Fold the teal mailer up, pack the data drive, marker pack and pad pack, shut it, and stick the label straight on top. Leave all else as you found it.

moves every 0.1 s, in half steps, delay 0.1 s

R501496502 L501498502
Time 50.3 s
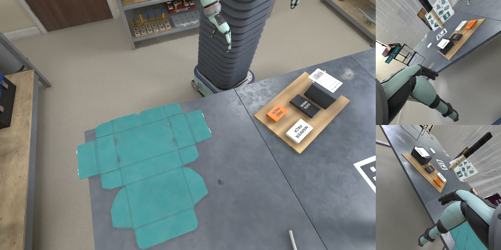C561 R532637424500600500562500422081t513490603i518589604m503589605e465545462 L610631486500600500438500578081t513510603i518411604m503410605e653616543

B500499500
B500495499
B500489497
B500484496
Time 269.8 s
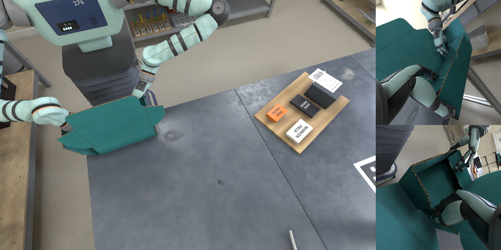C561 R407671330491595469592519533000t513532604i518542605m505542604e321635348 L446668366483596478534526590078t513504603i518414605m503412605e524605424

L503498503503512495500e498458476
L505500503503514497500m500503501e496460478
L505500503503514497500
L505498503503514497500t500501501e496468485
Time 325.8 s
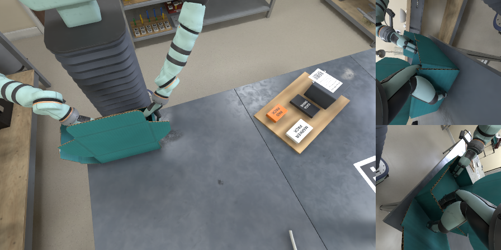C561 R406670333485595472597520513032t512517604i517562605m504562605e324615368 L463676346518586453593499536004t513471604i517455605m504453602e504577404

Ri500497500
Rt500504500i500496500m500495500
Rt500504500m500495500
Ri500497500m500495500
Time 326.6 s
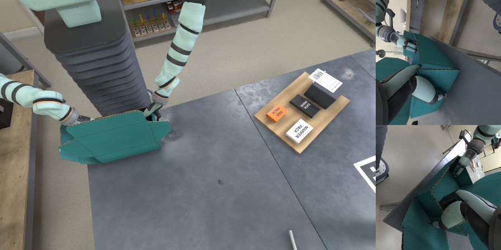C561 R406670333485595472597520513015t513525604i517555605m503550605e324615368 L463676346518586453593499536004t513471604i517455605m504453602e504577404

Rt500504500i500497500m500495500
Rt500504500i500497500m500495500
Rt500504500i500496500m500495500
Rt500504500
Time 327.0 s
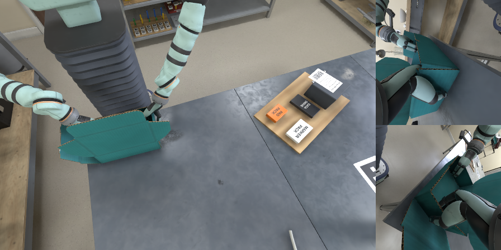C561 R406670333485595472597520513006t513530604i517551605m503545606e324615368 L463676346518586453593499536004t513471604i517455605m504453602e504577404

Rt500504500i500496500m500500499
Rt500499500i500496500m500500499
Ri500496500
Ri500496501 Lt505476489
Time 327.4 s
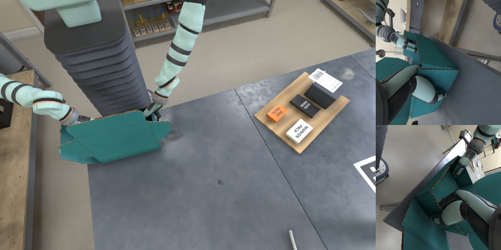C561 R406670333485595472597520513002t513531605i517547605m503545605e324615368 L463676346519586453593499536004t513471604i517455605m504453602e504577404

Ri500496500
Rt501514496i500493497m501495498
Rt503526488i499485491m501491495
Rt504534481i498481487m501489493
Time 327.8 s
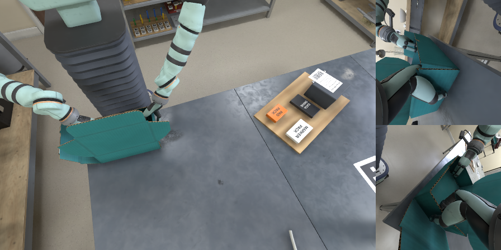C561 R406670333485595472597519513000t513531604i518543606m504543605e324615368 L463676346519586453593499536004t513471604i517455605m504453602e504577404

Rt504532482m500490494
R502498501502498501500t504532482i499480488m501490495
R502500501504496501500m500489495
R502502501504496501500i498481489m499489494
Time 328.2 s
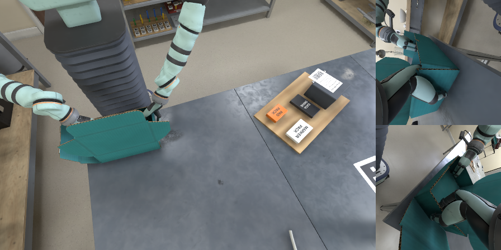C561 R406670333485595473597520515000t514533604i518543604m504542604e324615367 L463676346518586453593499536004t513471604i517455605m504453602e504577404

R504502499504496501500
R504502499504494501500
R504502499504494501500
R504504499505494503500
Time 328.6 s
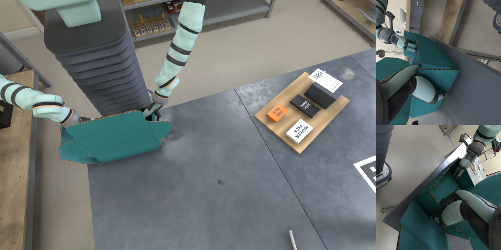C561 R407671333486596476596519519000t513533604i517543604m503542604e326614366 L463676346519586453593499536004t513471604i517455605m504453602e504577404

R504506499505494503500
R503508497505496503500
R503508497505496503500
R501510498504496501500
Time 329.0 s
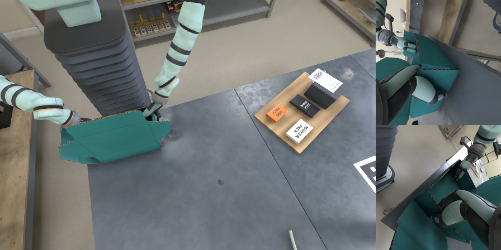C561 R408671333486597478595520524000t513533604i517543604m503542604e328613365 L463676346519586453593499536004t513471604i517455605m504453602e504577404

R501512498504496501500
R501512498505496503500
R501510498505496503500
R502506499t504533481i498482490m501490495 L501504502
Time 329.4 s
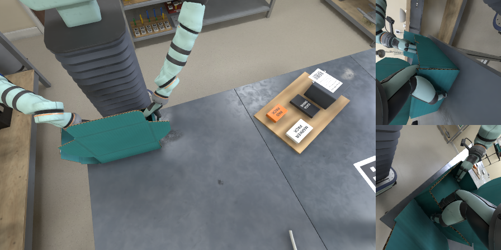C561 R408672332486597481594519528000t513533604i517543604m503542604e330613364 L463676346519586453593499536004t513471604i517455605m504453602e504577404

R501504502
hold
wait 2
L501508502t505477490i498519491m499502499
L501512502
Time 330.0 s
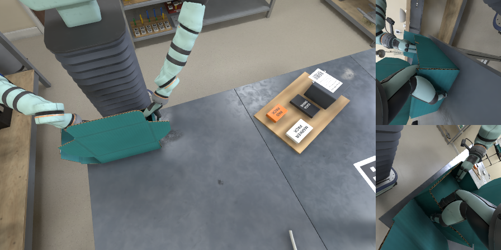C561 R409672332486597481594519529000t514533604i518543604m505542604e330612363 L463676346519586453593499536004t514471604i517455605m504453602e504577404

L501518502t502477490i498517492m500501500
L501520504i498516492m501500500
L501522504t501477490
Ri498483491m500489494
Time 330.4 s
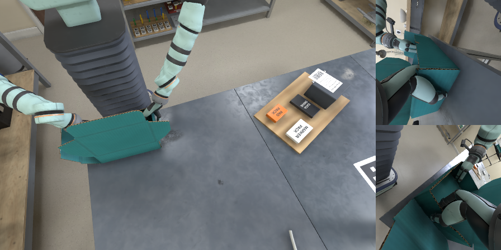C561 R408672332486597481594519529000t513533604i518543604m505542605e331612363 L463676346518586452593500536004t514472604i518457605m504453602e504578405

L503522503
hold
L502522501
L502524501
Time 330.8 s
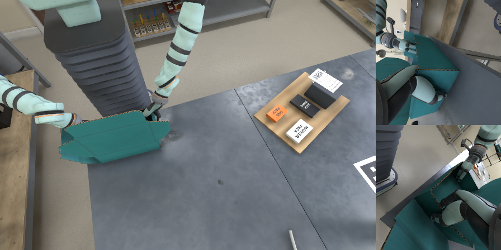C561 R408672332486597481594519529000t513533604i517543604m501542604e331612363 L463676346518586453593500536005t512472604i517457605m504453602e504578405

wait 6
R499500498t502518493i500491496m502494497
R498494499t500499500i500499500m500499500
R499476498i500501500m500501500
R503454495t500499500i499501500m499502500
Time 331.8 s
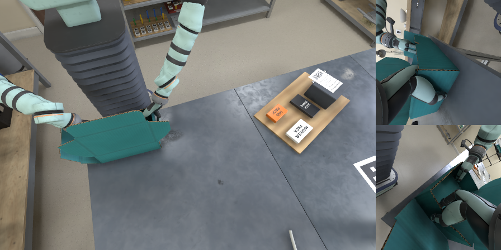C561 R408672332486597481594519529000t513532604i518544605m502542605e330612363 L463677346518586453593500536005t512472604i517457605m504453602e504578405

R505444495t500499499i499502499m500502499
R503448497t500498499i500502499m500503499
R503470497t500492500i500509500m500511500
R503490497m501511501
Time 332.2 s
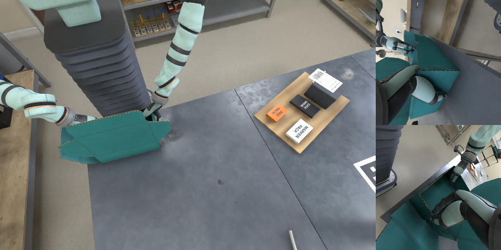C561 R408661332486597481594519529003t513530604i517546604m501544604e328608360 L463677346518586453593500536005t512473604i517457605m504453602e504578405

Rt500495501i500507501
Rm502504501
hold
hold
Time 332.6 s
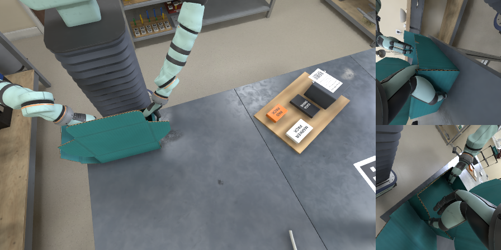C561 R408660332485597481594520529019t513523605i517555605m503556605e328608359 L463677346518586453593500536005t512473604i517457605m504453602e504578404

R503500497i501501500
R505502495
hold
hold
R525490501501502498500t500503500i500499500m500498500
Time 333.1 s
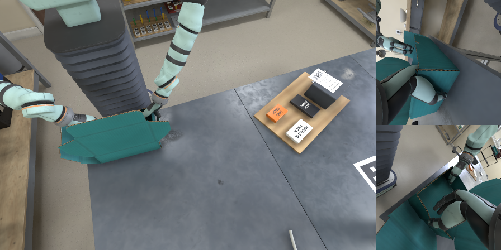C561 R408660331485597481594520529020t513523605i518555605m503556605e328608359 L463677346518586453593500536005t512473604i517457605m504453602e504578404

R549480503501506496500t500506500i500496500m500495500
R559478505501508496500t500506500m500495500
R562478506501506496500t500506500i500495500m500495500
R564480506502506493500t500506500i500495500m500495500
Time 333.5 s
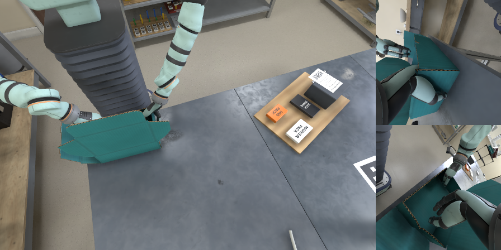C561 R416657332487598483595517525012t513528605i518553605m503552605e334607358 L463677346518586453593500536005t512473604i517457605m504453602e504578405

R568484505502508493500t500506500i500495500m500495500
R571490504500510494500t500506500i500495500m500494500
R575494502500508494500i500495500m500494500
R577498502500508494500i500495500
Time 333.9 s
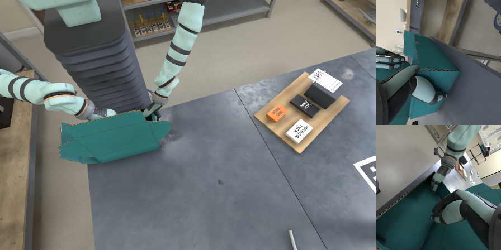C561 R431654334491598485597512520000t513534605i518547605m503546606e346606358 L463677346518586453593500536005t512473604i517457605m504453602e504578404

R579500501500508492500t500506498i499496499m500498499
R577500502500508492500t501513495i499492497m501496498
R571500502500508494500t502519492i499489495m501494497
R566500501500508494500t504527485i498482491m501491495
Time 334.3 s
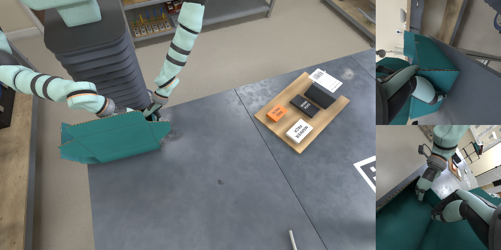C561 R448654335495599486599507514000t512537605i518544606m503542605e361604360 L463677346518586453593500536005t512473604i517457605m504453602e504578404

R563504502t504525486
R557512503499502498500t504523487i497484491
R551518503499502498500t504525485i497482490m500491495e557470518
R532512502t505526484i497482489
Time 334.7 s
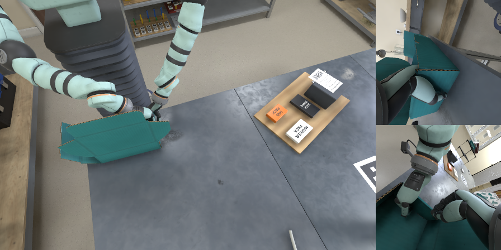C561 R462655336497599487599504510000t512542603i519542605m504541605e375599365 L463677346518586453593500536005t512473604i517457605m504453602e504578404

Rt505527483i497482489m500491494
Rt505525485i498483491m501491495
Rt506526483i498483490m501491494
Rt506527483m501490494
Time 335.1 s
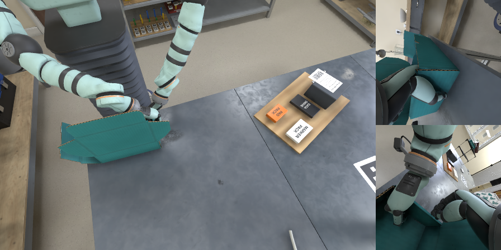C561 R466656336498599487599504510000t512543602i518540604m504541604e379596366 L463677346518586453593500536005t512473604i517457605m504453602e504578404

Rt506525485i498483491m501491495
Rt506525484i498483490
R499502498t506523486i498484491
Rt505524485i498483490
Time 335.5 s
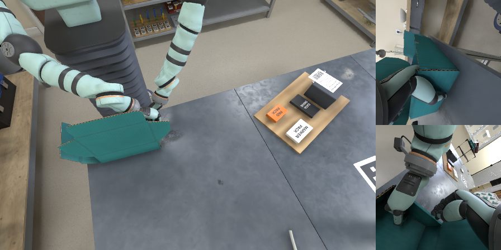C561 R465656336498599486599503510000t512544602i518541604m504541604e379596366 L463677346518586453593500536005t512472604i517457605m504453602e504578404

Rt505526483i497482489m500490494
hold
Ri498483490
Rt505522486i498485492m502492496
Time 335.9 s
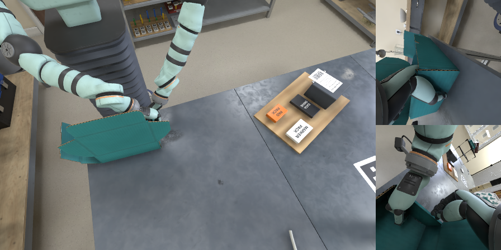C561 R465657336498599486599503510000t511544602i518540604m503540604e379597366 L463677346518586453593500536005t512472604i517457605m504453602e504578404

Rt505518489i498486493m502494497
hold
Rt505515491i499488493
Rt504517489i498486492m501493496
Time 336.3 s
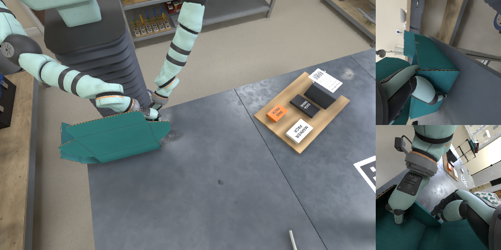C561 R465657336498599486599503510000t512547601i518540604m504540604e379597366 L463677346518586453593500536005t512473604i517457605m504453602e504578404

Rt504519487i498484491m500492495
Rt505521486i498483490m499491495
R503506497m499492495
R506516498
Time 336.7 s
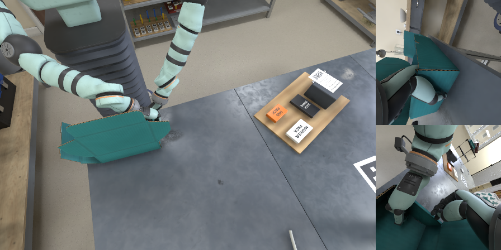C561 R465657336498599486599503510000t513548600i518540604m505539603e379597366 L463677346518586453593500536005t512473604i517457605m504453602e504578404

R506518500t505521486m500495497
R502514499
R499512498
R499514496t506519487
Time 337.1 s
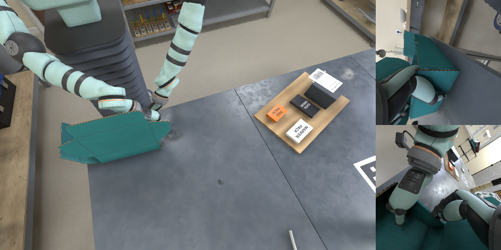C561 R466660336498599486599503510000t511549600i517538602m504536601e381597368 L463677346518586453593500536005t512472604i517457605m504453602e504578404

R499516496
R497518497i499488493
R495522497
R495524495m501496498
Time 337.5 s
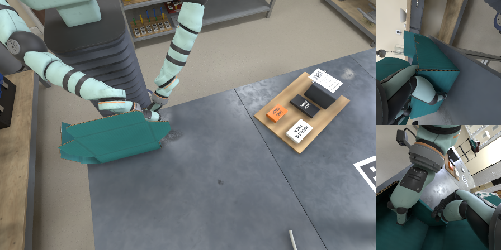C561 R466661336498599487599503510000t511550599i517535600m503536601e382596369 L463677346518586453593500536005t512472604i517457605m504453602e504578404

R495526495
R495526495t506515490
R495526495
R493526496
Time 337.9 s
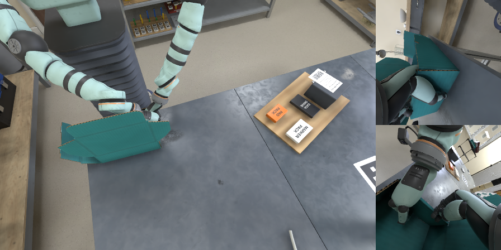C561 R465662336499599486599502510000t510553597i517533600m504533599e383596369 L463677346518586453593500536005t512473604i517457605m504453602e504579405

R493528496
hold
R493530496
L504522501
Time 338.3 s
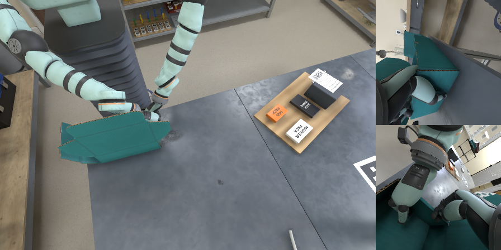C561 R465663336499599486600502510000t510554596i517532599m504533599e383596369 L463677346518586452593500536005t512473604i517457605m504453602e504579405

Rt506512492i499492496m500500501
hold
hold
Ri499492495 Lt503478491i500514493m499499500
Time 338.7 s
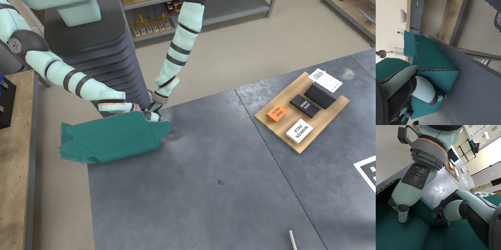C561 R465663336500599486600502510000t511555596i517532600m504533599e383596369 L463677346518586452593500536005t512472604i517457605m504453602e504579405

L504524499498500499500t503479492m499499501
L505524497496500499500i500513494
L506524492493500498500t504480492
L508524490491500498500
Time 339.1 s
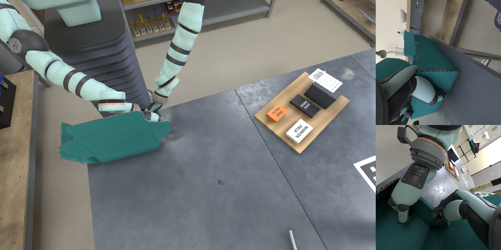C561 R465663336500599486600502510000t511555596i517532600m504532598e383596369 L463677346519585451593500536006t511473604i517457605m503452603e504579405

L509524487491502498500i500512495
L511524487491500496500
L510526485491500496500t501480493
L511528487493500498500
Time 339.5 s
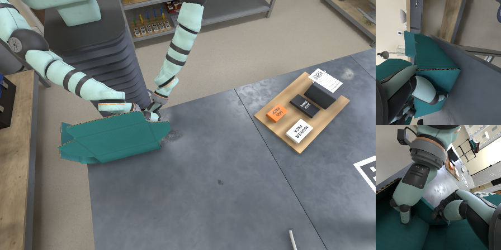C561 R465663336499599485600502510000t511555595i517532600m504533599e383596370 L463676345519583447593501536006t516474604i521459605m503452603e504580405

L512526484493500496500i495509496
L514526482
L515524477493500496500
L515522477489500497500
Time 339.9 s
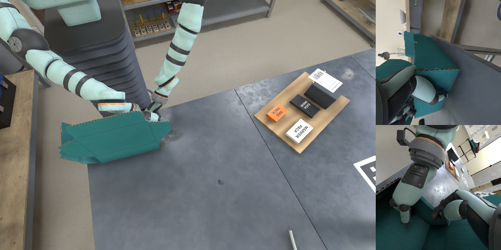C561 R465663336499599485600502510000t511556595i517533600m504533599e384596370 L463676345520582446593501536006t516474604i519458605m503452603e504580405

L513524478
Lt499480493i498512494m500499500
hold
L511524480
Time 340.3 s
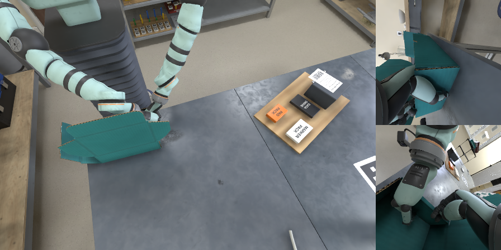C561 R465663336499599485600502509000t511557595i517533600m504533599e384596370 L463676344521580444593501536006t516474604i521458605m503452603e504581405

Li494509496
hold
hold
Li499513494
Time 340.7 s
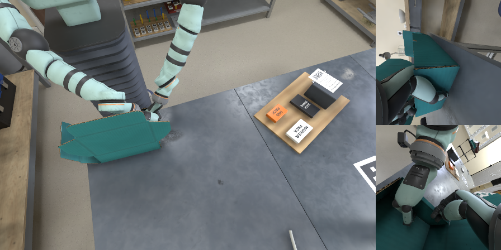C561 R465663336500599485600502510000t511557595i517533600m504533599e383596370 L464676344521580444593501536006t515472604i516456605m503451603e504581405

L508524483
hold
hold
R495522497 L508520485
